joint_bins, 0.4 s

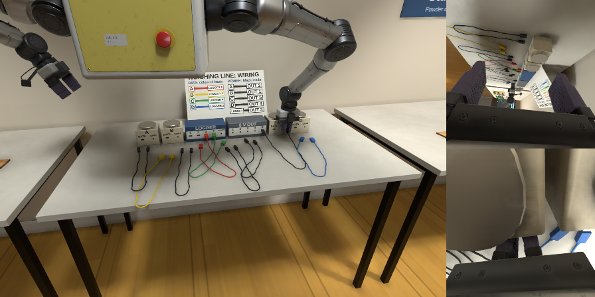R joints 60 65 -107 85 78 -45 17, 411 -479 781, 0 1 -100, 18 -98 -1, 12. L joints 37 111 -75 139 105 -38 -66, 222 384 1029, 8 -46 -88, 99 17 0, 94. Torso joints 431. Base. Camera -706 -210 1270, 88 3 -47, 2 -100 -2

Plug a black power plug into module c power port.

129 126 129 125 129 127 128 0 128 128 128 128 128 128 128 255 128 128 128 128
